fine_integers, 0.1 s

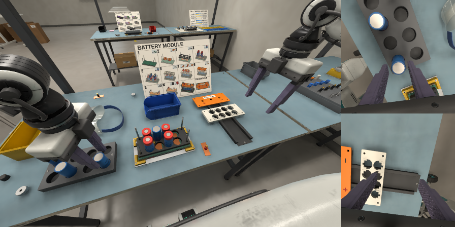R 379 -443 150, 0 0 -100, -100 0 0, 92. L 359 152 81, 0 0 -100, 96 -26 0, 43. Base. Camera 148 -23 426, 68 -20 -71, -28 -96 0
37875,-44338,15044,22163,-22253,6,9174,35888,15186,8137,-24972,-19060,-40,4316,0,0,0

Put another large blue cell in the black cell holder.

37877,-44341,15039,22161,-22255,5,9174,35894,15183,8104,-24972,-19062,-33,2116,-6,7,0
